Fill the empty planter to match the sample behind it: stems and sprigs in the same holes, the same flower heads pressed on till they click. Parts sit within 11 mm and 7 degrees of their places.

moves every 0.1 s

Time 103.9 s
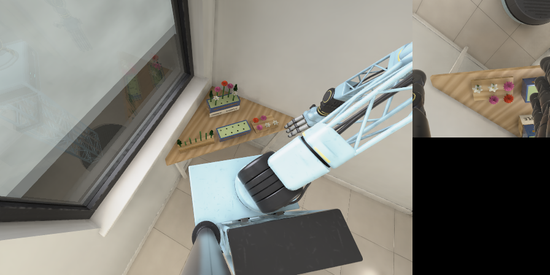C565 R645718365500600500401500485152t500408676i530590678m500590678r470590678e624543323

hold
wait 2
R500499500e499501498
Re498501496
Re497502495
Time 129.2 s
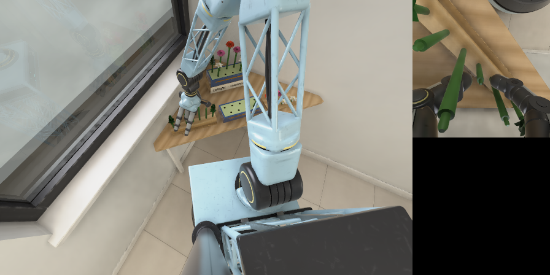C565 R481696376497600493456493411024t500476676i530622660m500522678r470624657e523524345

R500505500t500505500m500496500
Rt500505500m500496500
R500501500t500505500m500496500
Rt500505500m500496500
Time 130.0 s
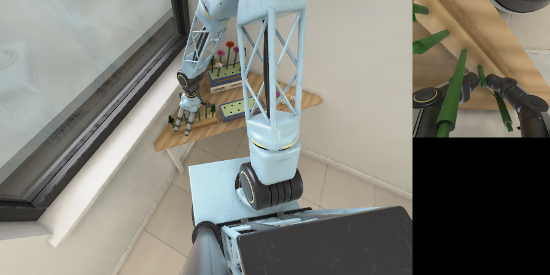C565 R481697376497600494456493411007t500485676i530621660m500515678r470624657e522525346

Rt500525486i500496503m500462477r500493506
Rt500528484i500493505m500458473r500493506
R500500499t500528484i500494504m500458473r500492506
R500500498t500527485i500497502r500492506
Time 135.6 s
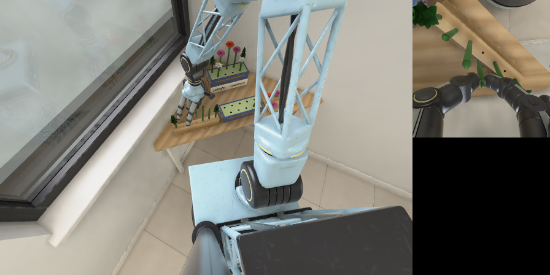C565 R486678380496600495443494418003t500487675i530602674m500513678r470600674e532514332

R520470536499497500500
R527475536499497500500i500499500r500497501
R534481533500497500500i500497501
R540487528500497499500i500496502
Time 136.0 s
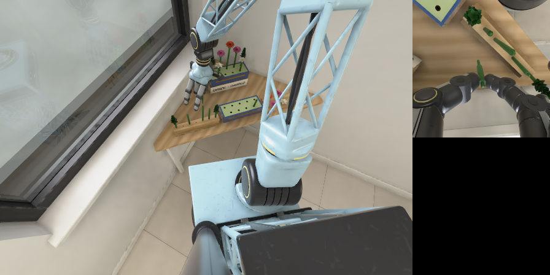C565 R495667392496600494446493416003t500487675i530599674m500513678r470596676e540513330

R546493521500496499500
R549498514500496500500
R550504505500497500500
R550509497500497500500
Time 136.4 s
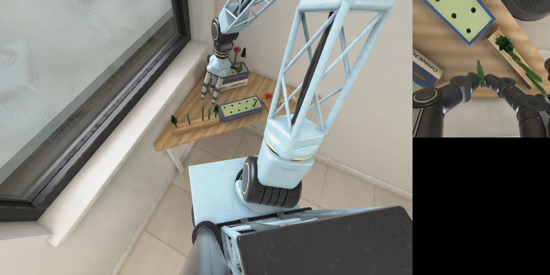C565 R517665400496600494451492413003t500487675i530595676m500513678r470595676e549513330

R546516489500497499500
R541521483501497499500
R531527481
R522529482500498500500
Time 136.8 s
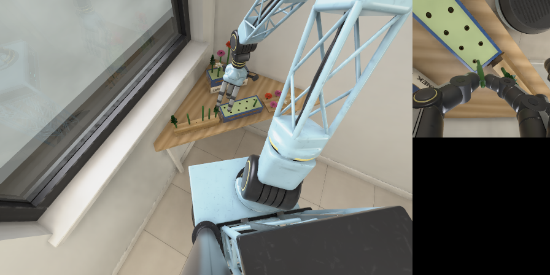C565 R534674394496600494455493411003t500487675i530595676m500513678r470595676e555513330

R512526488
R506519494500499499500
R501510498
hold
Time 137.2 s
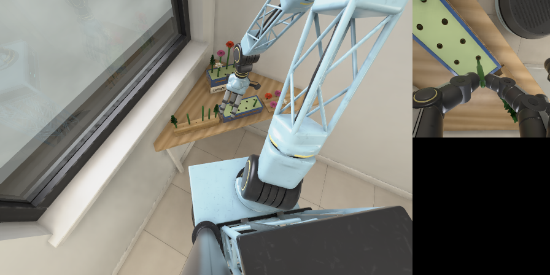C565 R537682390497600494456493410003t500487675i530595676m500513678r470595676e557516334

hold
hold
R500501499
R500503499
R500505499
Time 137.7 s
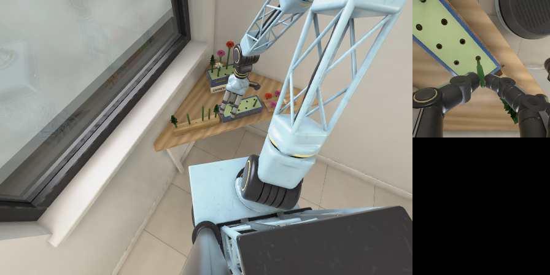C565 R537683390497600494456493410003t500487675i530595676m500513678r470595676e557516335

R500506499
R500506499
R500505500
R500505500
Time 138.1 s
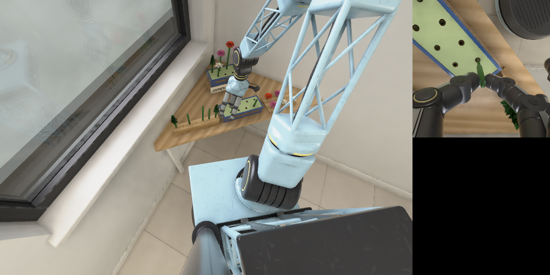C565 R537686390497600494456493410003t500487675i530595676m500513678r470595676e557518337

R500505500
R500506500e497503504
R500506500e497503504
R500506500e499503505
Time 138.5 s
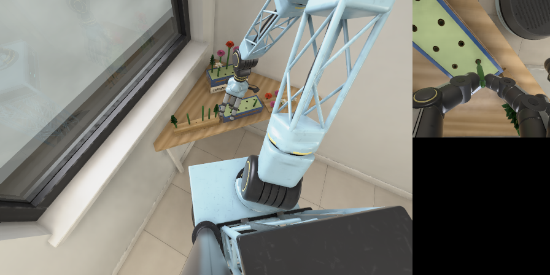C565 R537688390497600494456493410003t500487675i530595676m500513678r470595676e556519339

R501505500e500503505
R500506500e500503505
R500506500e499503505
R500506500e499503504
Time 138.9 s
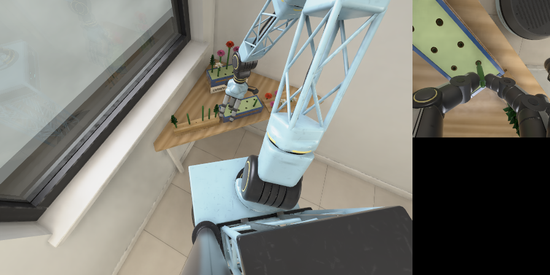C565 R537690390497600494456493410003t500487675i530595676m500513678r470595676e556520341

R500505499t500524487m500462477e499503504
R500505499t500510496m500483493e500503505
R500506500t500499500m500499500e500503505
R500506500m500501500e499504505
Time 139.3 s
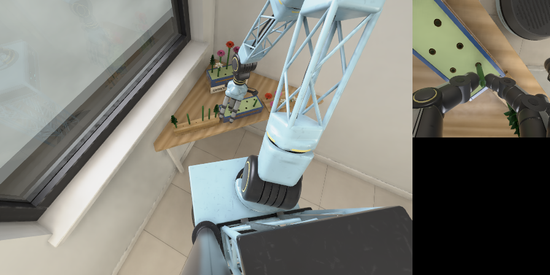C565 R537693390497600494456493410005t500485675i530595676m500514678r470595676e556521343

R500506500e499503504
Rt500500499m500500499e499502503
Rt500498499m500501499
Rt500494500i500507497m500505500r500507497
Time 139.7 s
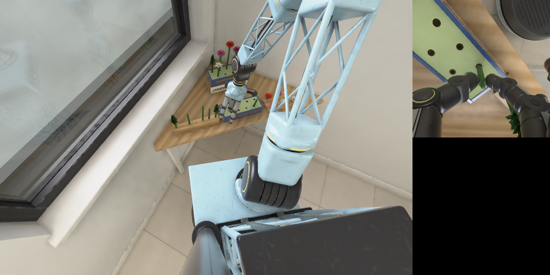C565 R537694390497600494456493410009t500484675i530595676m500516678r470595676e556522344

Rt500489500i500517491m500510500r500516491
Rt500491500i500521487m500507500r500517491
Rt500495500i500518488m500504500r500516490
R500499500i500513490r500514490
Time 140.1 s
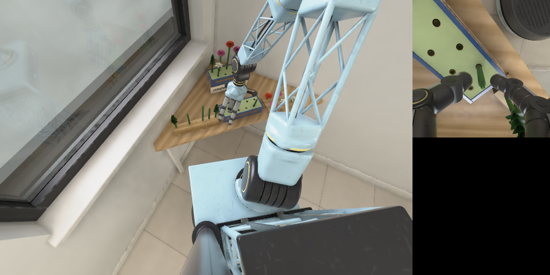C565 R537694390497600494456493410025t500475675i530615665m500523678r470613666e556522344

R500493500i500508493r500511491
R500485500i500505496
R499475499i500502498
R496468498i500505496r500502498
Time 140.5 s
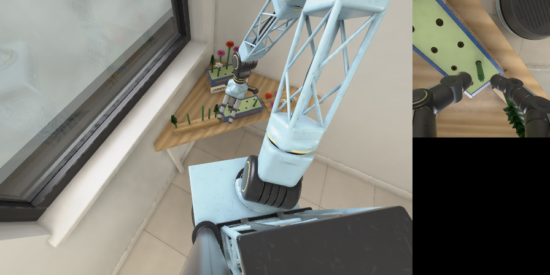C565 R537688390497600494456493410026t500474675i530621660m500523678r470623658e556519339

R484464495i500504496
R470465492i500502498
R459470489
R455476487
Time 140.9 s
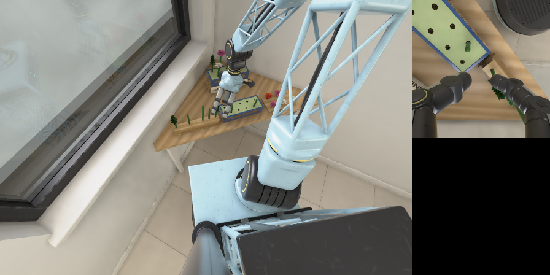C565 R526674387497600494456494410026t500474675i530625657m500523678r470624657e551511327

R452480485499500501500
R451483485
R450485486
R449488485
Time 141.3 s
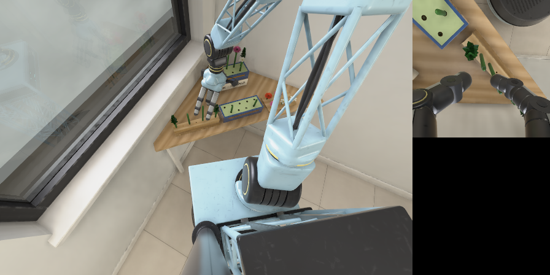C565 R506666381497600494456493411026t500474675i530624657m500523678r470624657e543508320

R448491485
R449494485499500501500
R451501486
R457509488
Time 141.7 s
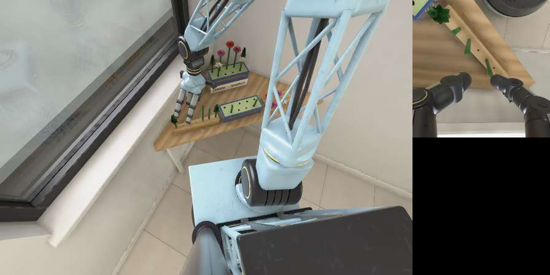C565 R484664375497600493456493411026t500474675i530624657m500523678r470625657e536509321

R470521491e481510519
R483529495e483512523
R494528498e489512521
R499521500e494509516
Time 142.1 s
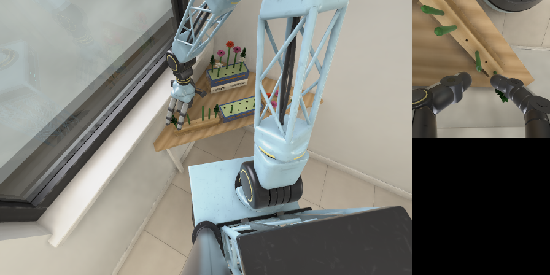C565 R475674372497600493456492411026t500474675i530624657m500523678r470625657e529514329

R501511500e497505508
hold
hold
hold
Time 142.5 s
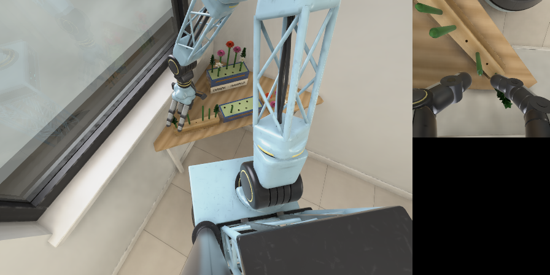C565 R475677372496600493456492411026t500474675i530624657m500523678r470625657e528515332

hold
R500506500
R500512500
R499517500
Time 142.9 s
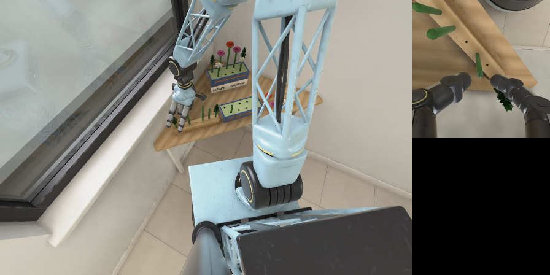C565 R475680372496600493456492411026t500474675i530624657m500523678r470625657e527516333

R500518500m500499500
R500514500t500504500m500496500
R500509500
R500505499m500496500
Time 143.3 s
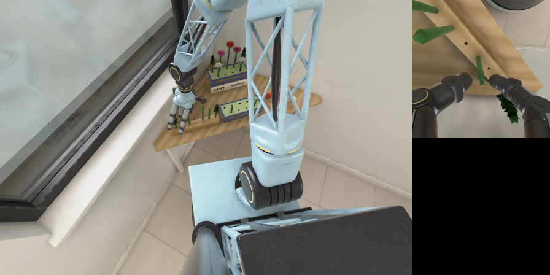C565 R475685373496600493456492411022t500476675i530624657m500521678r470625657e525519338

R500503499t500504500m500496500
Rm500496500
Rt500504500m500496500
R501500501m500496500
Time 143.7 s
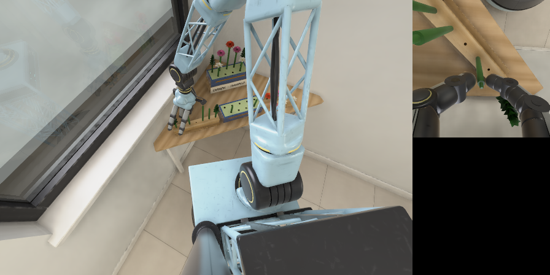C565 R475686372496600493456492411013t500480675i530624657m500516678r470625657e524519338

Rt500503500m500496500
Rt500503500m500496500
Rt500503501m500501500
R500499500t500505498i500499501m500490496r500499501
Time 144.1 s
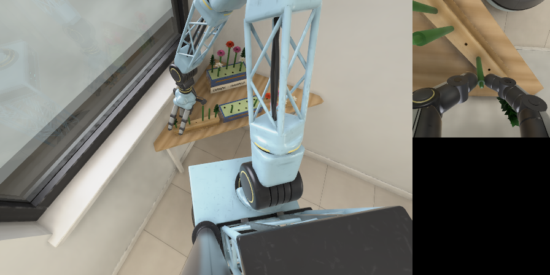C565 R475686373496600493456492411008t500483676i530624657m500515678r470625657e525519338

R500495500t500515493i500494505m500473487r500495504
R500489499t500525486i500493506m500459475r500493506
R500482499t500527485i500492506m500458473r500492506
R501477501t500528485i500492506m500458473r500492506
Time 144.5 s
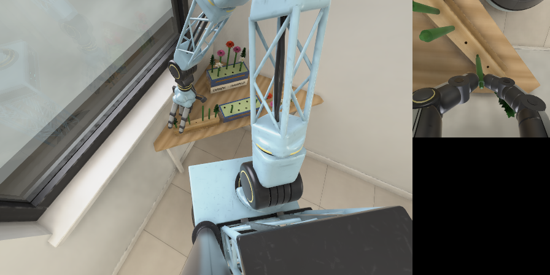C565 R475682372496600493456492411003t500485674i530618663m500512677r470618662e526517335

R506472507500504500500t500527486i500492506r500492506
R513469514499508500500i500492505r500492505
R525473523499512500500i500492505r500492505
R535480530500515500500i500492505r500492505
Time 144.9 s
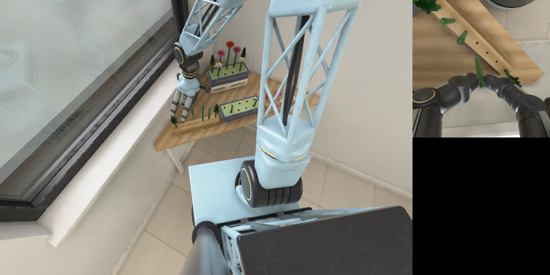C565 R481670378495600493447492416003t500485674i530608669m500512677r470608669e533512328

R542487530500518500500i500492505r500492505
R543490528500519500500i500492504r500492504
R542493525500519500500r500492504
R542495523500519499500i500496502r500493503
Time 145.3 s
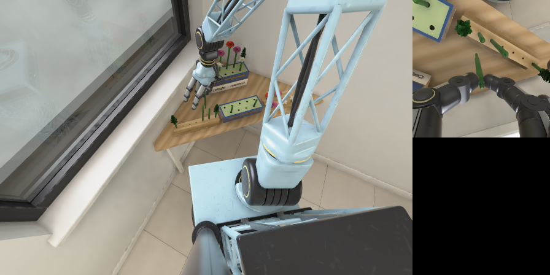C565 R498666390493600495426492433003t500485674i530598675m500512677r470599674e540511325

R542496521500519499500i500496502
R541497520500519500500
R540498519500518500500
R541498518500518499500
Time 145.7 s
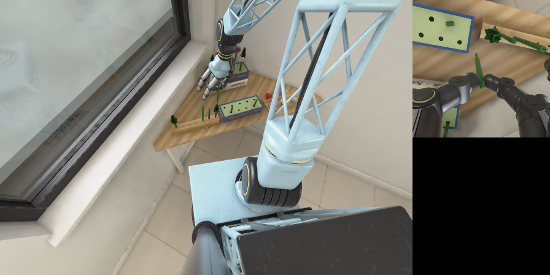C565 R518664399492600497409491459003t500485674i530595676m500512677r470595676e545511326

R542499516500519499500e506501501
R543500515500519500500
R544501515500519500500
R547502515500519499500
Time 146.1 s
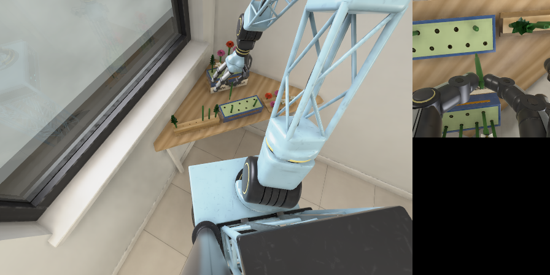C565 R534664405491600498402491483003t500485674i530595677m500512677r470595676e549511327

R549504514501519499500
R550505512501518499500
R549508509500516500500
R544512506500513500500
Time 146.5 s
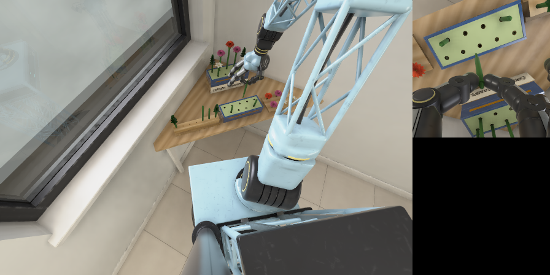C565 R555666410491600501401491509003t500485674i530595677m500512677r470595676e556513330

R531515502500510499500
R518514499501506499500
R506509498501503499500
hold
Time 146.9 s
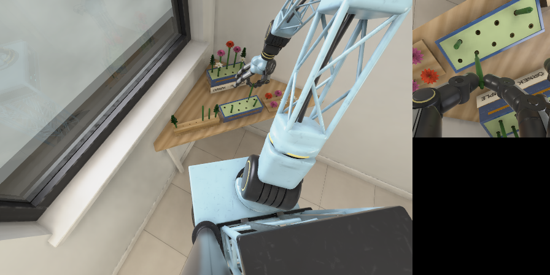C565 R564672410492600502402492520003t500485674i530595677m500512677r470595676e559516333

R499500500500500500500
hold
hold
hold
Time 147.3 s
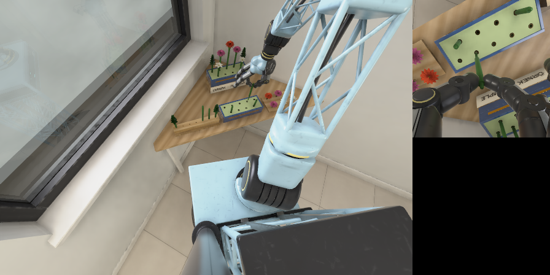C565 R564672410492600502402492519003t500485674i530595677m500512677r470595676e559516333

R500502499
R500504500501500500500
R500505500501500501500
R500505500
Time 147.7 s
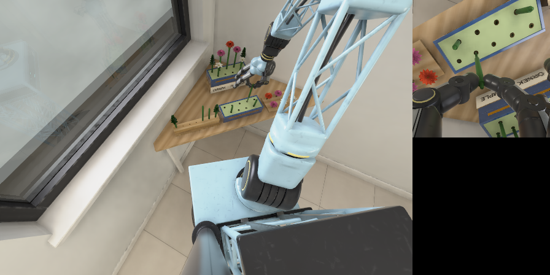C565 R564674410491600503402491519003t500485674i530595677m500512677r470595676e560516334

R500506500
R500506500
R500506500
R500506500
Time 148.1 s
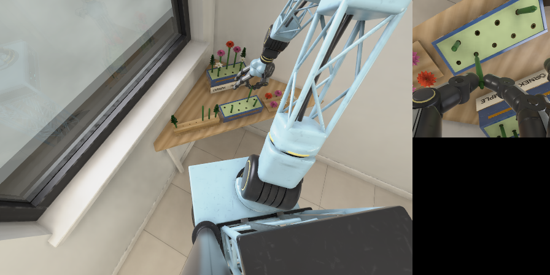C565 R564676410491600503402491519003t500485674i530595677m500512677r470595676e560517336

R500506500
R500505500
R500505500
R500506500
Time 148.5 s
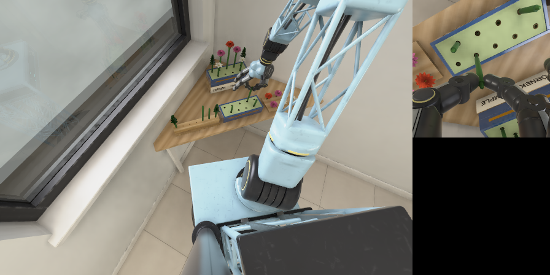C565 R564678410491600503402491519003t500485674i530595677m500512677r470595676e561518337

R500506500
R500506500
R500505500
R500505500t500518492m500471485
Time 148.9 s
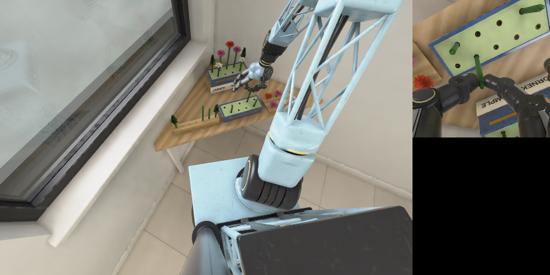C565 R564681410491600503402491519003t500485674i530595677m500512677r470595676e561520339

R500505500t500504498m500492497
R500506500t500499500m500500501
R500506500m500500499
R500505500t500500499m500500499
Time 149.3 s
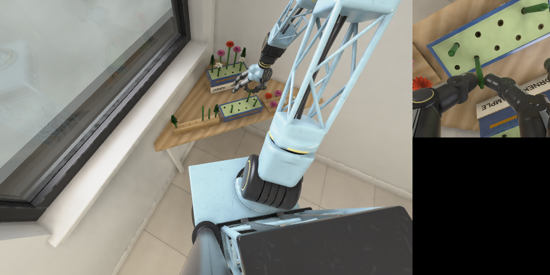C565 R564683410491600503402491519007t500483675i530595677m500514678r470595676e562521341

Rt500500499m500500499
Rt500496500i500502499m500503500r500502499
Rt500491501i500514493m500509500r500513494
Rt500489501i500519490m500510500r500517491
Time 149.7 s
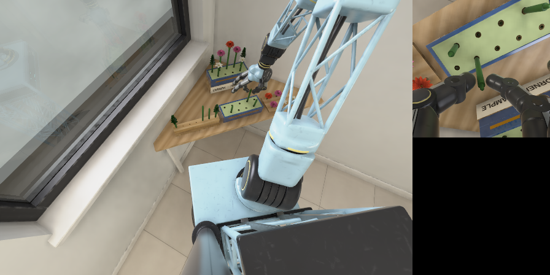C565 R564684410491600503402491519018t500478675i530603673m500519678r470602673e562521341

Rt500494501i500522486m500507500r500520488
Ri500516488r500516489
R500497500t500498500i500510491m500503500r500512491
R500491500t500494500m500506500r500508494
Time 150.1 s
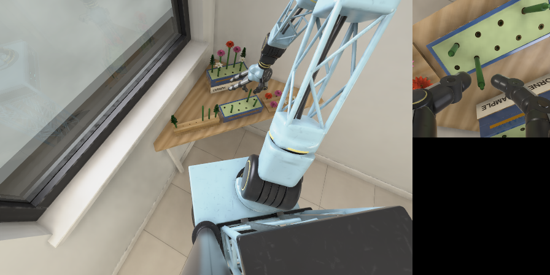C565 R564683410491600503402491519029t500473676i530619662m500525678r470621660e562521341

R500484499t500494500i500505496m500506500
R500478499i500505496r500502498
R494477497500503500500
R483482491500507499500i500504496r500502498
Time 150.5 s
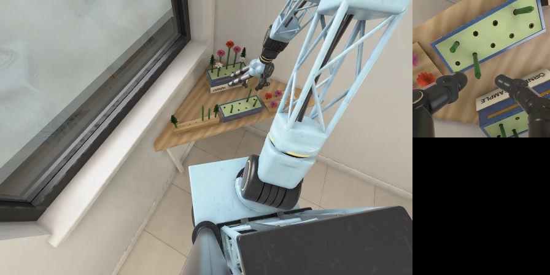C565 R562675409491600503403491522039t500468676i530623659m500530678r470622660e560517335

R472488485500511499500i500502498r500504496
R463493480499515499500
R461496479499517499500r500504496
R462498480499518499500r500504496
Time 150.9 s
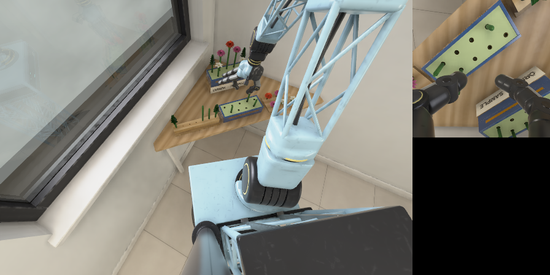C565 R549672402494600504409492540039t500468676i530624657m500530678r470622659e550512328

R464499480499518499500
R464500480498518500500r500503497
R464501481498518500500
R463501481499518499500
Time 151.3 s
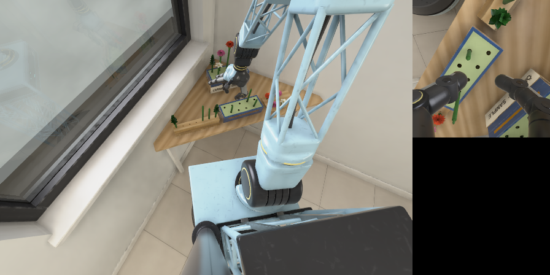C565 R534672394496600504423494564039t500468676i530624657m500530678r470621660e540510323

R462502480499518499500e473497489
R462502479499517500500
R466503482499513500500r500503497
R475503486499509500500
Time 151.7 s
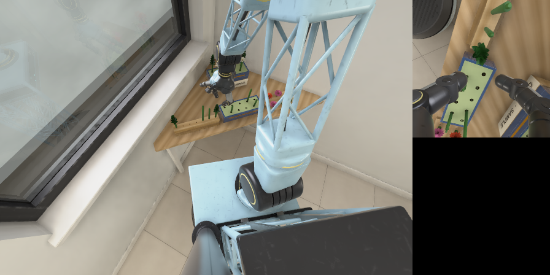C565 R517673386498600504442496581039t500468676i530624657m500530678r470621661e530508319

R484502491499505500500
R492501496r500503497
hold
hold
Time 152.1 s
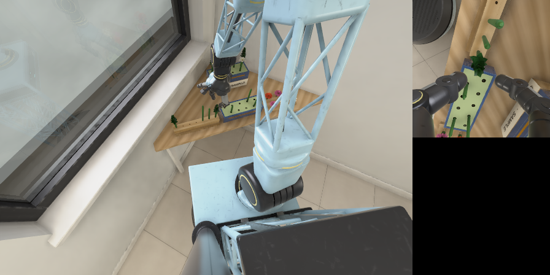C565 R514673384498600503444496583039t500468676i530624657m500530678r470619662e527509318

Rr500503497
R501503499
R501508498r500503497
R501514498r500503497
